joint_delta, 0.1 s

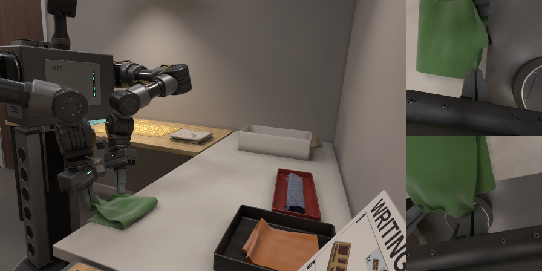R joints 90 34 -103 106 -69 1 150, 489 -189 799, -4 17 -98, 21 -96 -18, 3. L joints 92 -2 -110 106 -59 -29 102, 476 -73 801, 36 -29 -89, -93 -4 -36, 2. Torso joints 655. Base. Camera 1117 -581 1161, -55 81 -22, 82 57 5

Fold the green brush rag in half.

R501500498505498494498507 L499496497502499492499515
